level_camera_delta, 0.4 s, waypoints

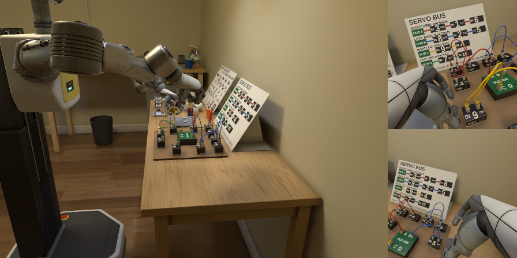R -13 274 1024, -5 91 42, 99 0 12, 16, tips 16 28 123, 17 74 124, 6 47 80, -11 43 71. L -99 431 1374, 6 92 -39, -98 -2 -20, 6, tips 17 -35 122, 19 -66 123, 7 -48 69, -11 -46 61. Base. Camera 1285, 0 35 94, 100 -1 0

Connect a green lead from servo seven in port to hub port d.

R500500500500500500499t500500500i500500500m500500499r500500500 L520416554505512496506t499505501i498496501m500501511r500503509 B500500500
